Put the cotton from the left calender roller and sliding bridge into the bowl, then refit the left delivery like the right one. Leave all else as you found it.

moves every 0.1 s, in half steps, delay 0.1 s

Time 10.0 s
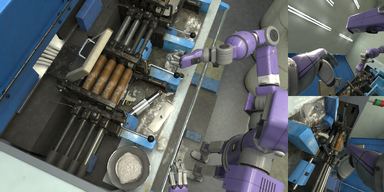C568 R533713385433535566429499429023t515528625i524566626m506566626r490540566e643715405 L526707264491521597475594478042t515482624i524425625m506425625r490459566e558780193

R514476498511466484500 L521468607515502504500
R513478499511466484500 L517466606512498501500
R513478499511466484500 L517466606510496502500e455466527
R512478497509466485500 L517466606512496501500e455460527
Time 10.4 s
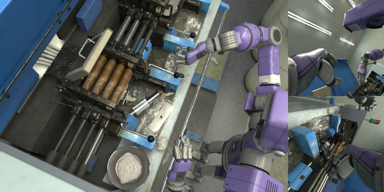C568 R536708384423539551449512415023t515528625i524566626m506566626r490540566e646715405 L531700287492511599471595487042t515482624i524425625m506425625r490459566e549780203

R514478496509466485500 L517466606512496501500e451452533
R514480496511466484500 L517464606512496501500e448442536
R512482497511466484500 L513466604511496500500e449428534
R512478497509466485500 L512466604511496500500e451406528
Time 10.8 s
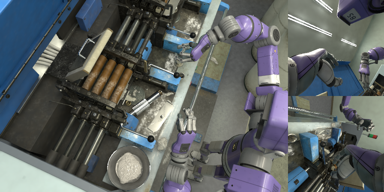C568 R538704383417544534474523406023t515528625i524566626m506566626r490540566e643713404 L535692310490503599470595494042t515482624i524425625m506425625r490459566e538769210

R512478497510468487500 L513468602512496501500e457388526
R512480497511468486500 L514470599510496502500e462384537
R510480498511468484500 L510472601507494501500e468398556
R508480499509470485500 L504474601502494504500e475412572
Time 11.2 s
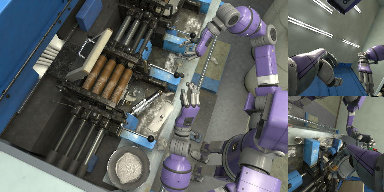C568 R541700381416551517500531405023t515528625i524566626m506566626r490540566e637709403 L539685332489496599469595500042t515482624i524425625m506425625r490459566e529748218

R507480497507476490500 L494486584488492508500
R505490498505482491500 L481508561474490510500
R504494498 L473520532465490511500
R501498497 L467526510462490513500
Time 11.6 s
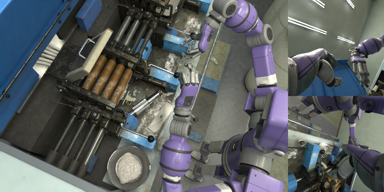C568 R542697380418557505518534408023t515528625i524566626m506566626r490540566e631705400 L538685348484506598463592488042t515482624i524425625m506425625r490459566e526731229

R500500500500500500500 L464530498461492511500
L466530493463492510500
L464532494461492511500
L466532493461492511500
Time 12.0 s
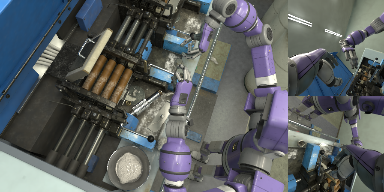C568 R542697380418557505519534408023t515528625i524566626m506566626r490540566e630705400 L531692348477531592456582462042t515482624i524425625m506425625r490459566e529719224

L469532494461492511500
L469532494463492510500
L470532496461494511500
R500500500 L468534497462494513500e513462514
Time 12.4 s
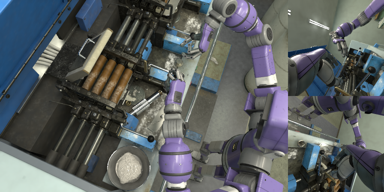C568 R543697380418557505519534408023t515528625i524566626m506566626r490540566e630704400 L524700346469552579453564439042t515482624i524425625m506425625r490459566e532710223

L469534499462492513500
L471534498463492510500
L472534497463494510500
L471536498464494512500
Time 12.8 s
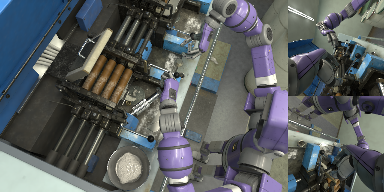C568 R543697380418557505519534408023t515528625i524566626m506566626r490540566e630705400 L517708345461569561452541423042t515482624i524425625m506425625r490459566e535702227

L470538500462492513500
L471538500462492513500e514466542
L471536500462492513500e516466545
L471534500464492512500e513474549
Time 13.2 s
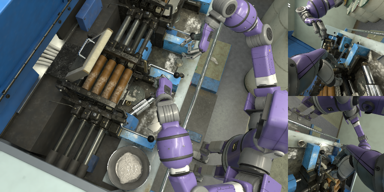C568 R542697380418557505519534408023t515528625i524566626m506566626r490540566e630704400 L510716344451579538453513413042t515482624i524425625m506425625r490459566e537697235

L471536500463494510500e510482552
L471536500463494510500
L470542500464492512500
L469546503464492512500
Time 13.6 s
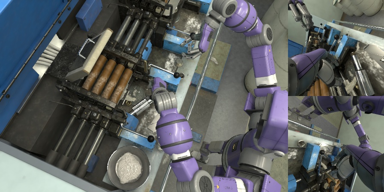C568 R542697380418557505519534408023t515528625i524566626m506566626r490540566e630705400 L504724343444582514458486411042t515482624i524425625m506425625r490459566e539693246

L469558509467494510500
L467570515475496509500e499516557
L470566516485498505500e496520541
L476552515
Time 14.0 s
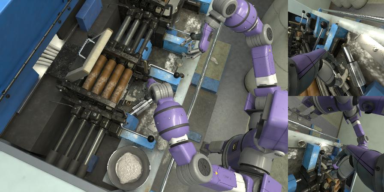C568 R543697380418557505518534408023t515528625i524566626m506566626r490540566e630704400 L497737344438578494463464414042t515482624i524425625m506425625r490459566e540694258

L489530509
L497508503
L500500500501500502500
hold
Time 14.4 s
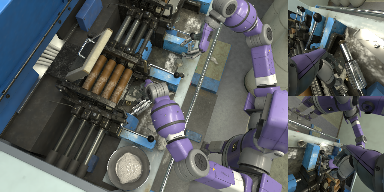C568 R543696380418557505519534408023t515528625i524566626m506566626r490540566e630704400 L494742346438578493463463415042t515482624i524425625m506425625r490459566e539697262

L500500500
hold
hold
R498500501
L500500500
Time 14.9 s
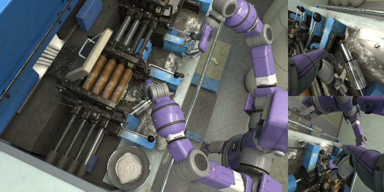C568 R542697380418557505519534408023t515528625i524566626m506566626r490540566e630705400 L494742346437578493463463415042t515482624i524425625m506425625r490459566e539697262

hold
hold
L487514501
L472528501
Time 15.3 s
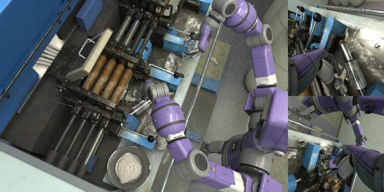C568 R542697380418557505519534408023t515528625i524566626m506566626r490540566e630705400 L494742346437578493463463415042t515482624i524425625m506425625r490459566e539697262

L464538503
L463538506
L466538507500498500500
R503500501 L469534505
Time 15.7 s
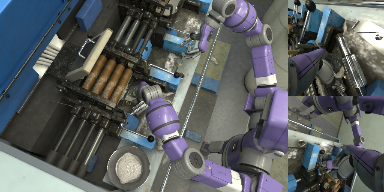C568 R542697380418557505519534408023t515528625i524566626m506566626r490540566e630705400 L487749347438578493463463415042t515482624i524425625m506425625r490459566e536703264

L475530502
R500500500 L479524503
L487512501
hold
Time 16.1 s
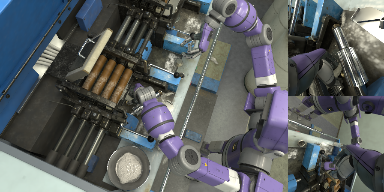C568 R542697380418557505519534408023t515528625i524566626m506566626r490540566e630705400 L482756348438578493464463414042t515482624i524425625m506425625r490459566e534708267

hold
hold
Lt500497500i500503500m500503500
Lt500495500i500505500m500505500
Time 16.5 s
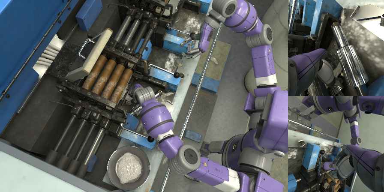C568 R542697380418557505519534408023t515528625i524566626m506566626r490540566e630705400 L481756348438578493464463414042t515482624i524425625m506425625r490459566e534709267

Li500505500m500505500
Lt500496500i500505500m500505500
Lt500497500i500505500m500505500
Lt500497500i500505500m500505500
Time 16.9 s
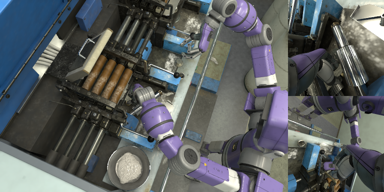C568 R542697380418557505519534408023t515528625i524566626m506566626r490540566e630705400 L481756348438578493464463414030t515476624i524431625m506432625r490459566e534709267

Lt500496500i500505500m500505500
Lt500496500i500505500m500505500
Lt500496500i500506500m500505500
Lt500496500i500506500m500505500
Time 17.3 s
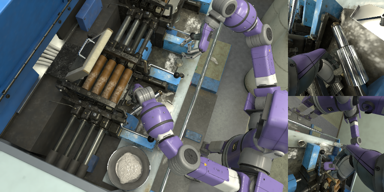C568 R542697380418557505519534408023t515528625i524566626m506566626r490540566e630705400 L481756348438578493464463414021t515473624i524437626m506438625r490459566e534709267

Lt500495500i500506500m500505500
Lt500495500i500507500m500505500
L500502500t500494500i500507499m500505500
Lt500494500i499508499m500506500
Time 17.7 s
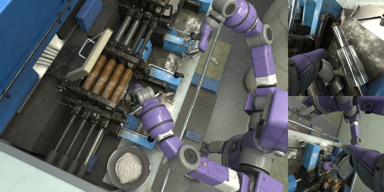C568 R542697380418557505519534408023t515528625i524566626m506566626r490540566e630705400 L481756348438578493464463414012t515470625i524442626m506443626r490459566e534709267

Lt500493499i499508499m500506499
R499502498503500501500 L504496498t501491499i499507499m500507499e504490500
R495504494512498501500 L517480499t501496499i499507498m500507499
R490508487520494504500 L532462499t501491498m500504498
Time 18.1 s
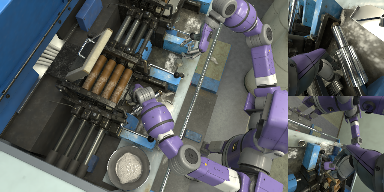C568 R542697380418557506518536408023t515528625i524566626m506566626r490540566e630705400 L482756347438578492464463414005t514467626i524448626m506447627r490459566e534708267

R486514482527492507500 L540456497t502484495i498509497m499508496r500500497
R482518480535490509500 L542448496t503477493i497510496m499510494
R481516478537490510500 L543440489504498500500t503477492i496510496r500500497e516456473
R481516478537490510500 L543428479507496501500i496510496r500500497e521448458
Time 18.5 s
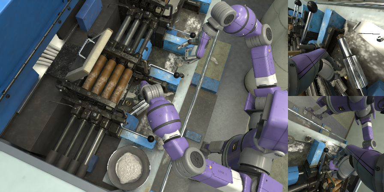C568 R539700377415551512522556420023t515528625i524566626m506566626r490540566e629703399 L490746347437578493464463414001t513465625i525451625m507448627r490459564e537701264

R483516477537490510500e499488494 L541418464512492503500m498511494e522446442
R483518477537488510500 L536410453519486503500r500500497e525448428
R482518475538488512500 L527408442521484502500r500499497e526454421
R478522475537490510500 L518418433518482501500e526464421
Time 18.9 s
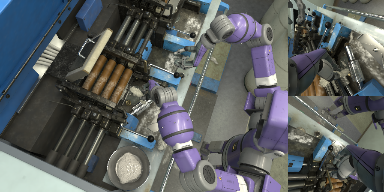C568 R535703372410540518522577440023t515528625i524566626m506566626r490540566e628701398 L498728339436577497472472408000t512464625i524452625m506448627r490459560e542690252

R473524473537492510500 L506436421513482501500r500499497e521478419
R465524470537494510500 L495444410513482501500e523484413
R453538464537500510500 L488460400511480500500r500499498e520496412
R444540457537504510500 L486460395510480502500e516508412
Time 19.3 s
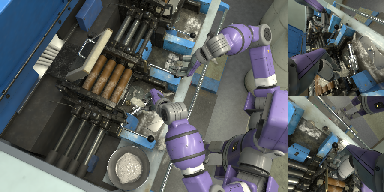C568 R528708367407528523519592465023t515528625i524566626m506566626r490540566e624699396 L499714321436577497484483403000t511464624i524452625m506448627r490458557e546685234

R433554453535508509500 L485478393509480500500r500499499e507526412
R424566453533512510500 L482494392509478500500e497544414
R424564457528514509500 L485506397509478500500e499552415
R430570466522512505500 L486526401509478500500e502560416
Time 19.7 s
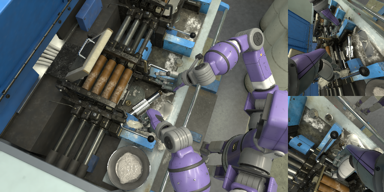C568 R513719358407514534511599488023t515528625i524566626m506566626r490540566e612695388 L496710298436576493500490401000t511464624i524453625m506448627r490457556e548690214

R438568484515508504500 L490540404509478500500e510560419
R448564501 L492548407507478501500e510566425
R456562513501502502500 L491554412507478501500
R458554519 L490560423507482501500
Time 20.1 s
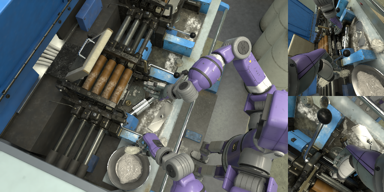C568 R500733355409509540508600497023t515528625i524566626m506566626r490540566e597697380 L493719278437576487516497401000t511464624i524453625m506448627r490457556e550703197

R456538520 L494566443504488500500
R454532520 L497576464502492499500
R454520520 L499578483500494500500
R457510521 L500574496
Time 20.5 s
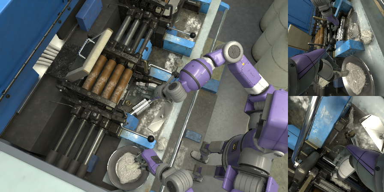C568 R491741359409509540508600497023t515528625i524566626m506566626r490540566e591704379 L492734267438577485524500403000t511464624i524453625m506448627r490457556e553717186

R462504517500500500500 L502562499
R470502516 L503550501
R484500507 L502526499
L500510500
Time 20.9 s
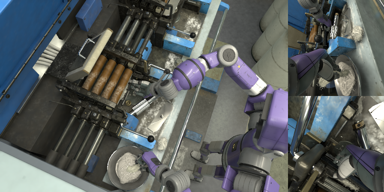C568 R483742363409509540508600497023t515528625i524566626m506566626r490540566e587707377 L492746267438577484525500403000t511464624i524453625m506448627r490457556e554723184

hold
hold
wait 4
Rt500504500i500495500m500496500 Lt505481493i497507497m500510494
Rt500506500i500494500m500494500 Lt504492497i500496500m501499497r500501502
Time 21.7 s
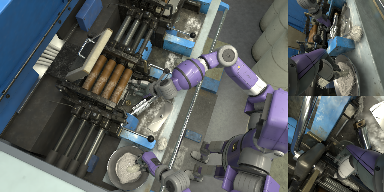C568 R483742363409509540508600497023t515528625i524566626m506566626r490540566e587707376 L492746266438577484525500403000t511464624i524453625m506448627r490457556e554723183

Ri500494500 Lt504511500i503477503m500484499r500503506
Rt500502499i500497499m500499499 Lt503523500i502471501m499473500r500501507
Rt501509497i499494498m500497498r500500499 Lt502525500i500473499m499476500r500500507
Rt502517494i498491496m499493496r500500497 Lt500516500i498484498m500484500r500501505
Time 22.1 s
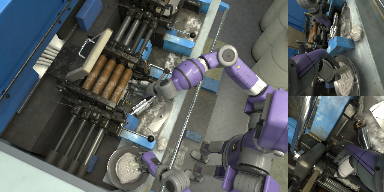C568 R483742363409509540508600497017t515530625i524562626m507562626r490540566e587707376 L492746266438577484525500403025t515473624i526433627m507433626r490459561e554723183

R501500497t502521493i498489496m499491496 Lt500506500i498494499m500495499
Rr500500497 Lt500501500
Rt502519494r500500497
Ri499489497 L502500499
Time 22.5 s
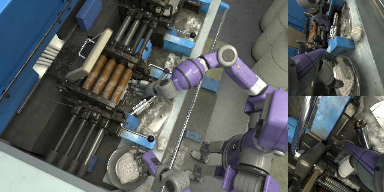C568 R483741363409508540508600497013t515533624i523561625m506560625r490540563e587707376 L492746267438577484525500403056t515489624i524418626m506418625r490460566e554723183

R506500495r500500497 L502494499
R517500490498500496500 L503470501
R528498483r500501497e512484501 L503442503502500499500e500470509
R532498479498500496500 L507414510504500498500e498454516
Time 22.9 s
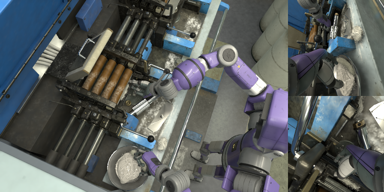C568 R484741363409509540508600497013t515533624i524562626m506560625r490540559e587707377 L492744267438577484525500403055t515489624i524418626m506418625r490460566e554722184

R532498479498500495500 L509400520509498496500
R532498479498498495500t501517494i497487496r500501498 L509402540520496491500
R531498477498498495500 L507412554528496485500
R531496477 L506422563534496483500
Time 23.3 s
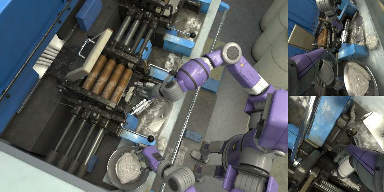C568 R490741360409511540510599496013t515534624i524562626m506561625r490542557e590704378 L494725272441580489526506404055t515489624i524418626m506418625r490460566e552713189

R525498478498500496500 L505434561535494485500
R516498482 L506442558535494485500e493468527
L507448554533496485500
L504456542526496489500
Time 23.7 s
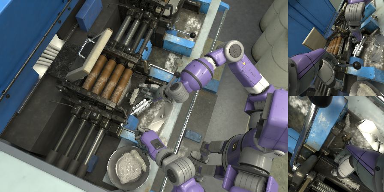C568 R495741357409513541512599495012t516534624i524563626m506561625r490542556e592703379 L496710286452587507532526409055t515489624i524418626m506418625r490460566e549705196

L500470529518496492500
L499486513
Rt499515495i498486495r500501500 L499494503504500500500
hold
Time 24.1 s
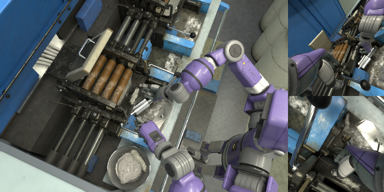C568 R496741357410513541512599495012t516535624i523563626m506561625r490542556e592703379 L497704293457589518536535414055t515489624i524418626m506418625r490460566e548701200

hold
hold
hold
L502502495
hold
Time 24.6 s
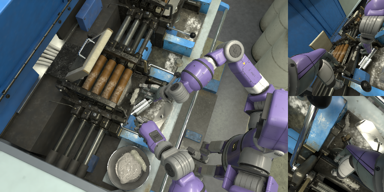C568 R496741357410513541512599495012t516534624i524563626m506561625r490543556e592703379 L497703294457588519536536414055t515489624i524418626m506418625r490460566e548702200

hold
L500500496
Rt498515495
Rt498514495m500493497 Lt500499500
R500498491499498498500t499507498i499493498m500497499 Lt500493500i500506500m500506500
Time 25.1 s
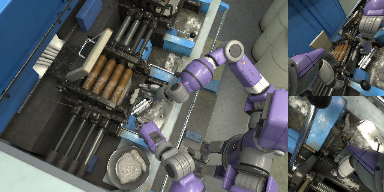C568 R496741357410513541512599495012t516534624i524563626m506561625r490543556e592703379 L497704293457588519536536414055t515489624i524418626m506418625r490460566e548702200

Rt501500500i500501500m499500500 Lt500488500i500512500m500512500
Rt500499500m500501500 Lt500488500i500512500m500512500
Rt500498500i500501500m500502500 Lt500499500i500501500m500501500
Rt499498500i500501500 Lt501494499i500503499m500502499r500500499
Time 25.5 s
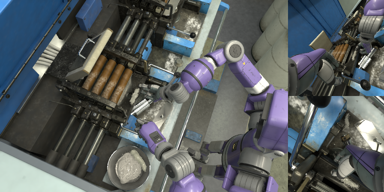C568 R495741356409513540512599495016t516533624i524565626m506563626r490543556e592703379 L497704293457588519536536414033t515477624i524430626m506430625r490460566e548702200

Rt500497500i499502500m500502499 Lt500499500i500503500m500503500r500499500
Rt499493500i499507499m500507499r500498504 Lt500496500
Rt499493500m500508499r500497506 Lt500498500i500501500m500501500
Rt499494500i500504499m500508499r500497507 Lt501489498i499505499m500504499r500500498
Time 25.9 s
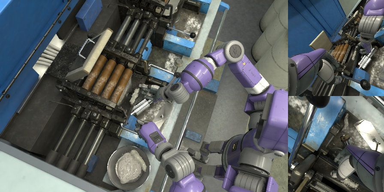C568 R495741356409513540512599495026t516528624i523570626m506568625r490542558e592703378 L497704293457588519536536414028t515475624i524432626m506432625r490459566e548702200

Ri501500500m500505500r500499506 Lt500498500i500502500m500501500r500501500
Rr500500504 Lt500494498i500505499m500504499r500500499
Rm500503501 Lt499505501i500498500m500499501r500500501
R506502495498500495500r500500501 L499502512501496497500
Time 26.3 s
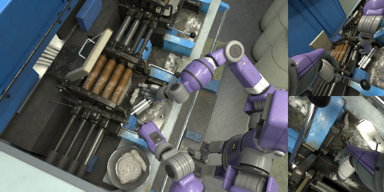C568 R495740356409513540512599495033t515523624i524571626m506571624r490540565e592702378 L497704293457588519536536414019t516469623i524436625m506435624r490460565e548702200

R510500493493500485500r500500501 L496510530502488495500i500497501
R516496493490500478500m500503501 L493518549505482491500
R524494494487500471500 L494524566506476489500
R532480494487498471500 L491528574508470488500e489460564
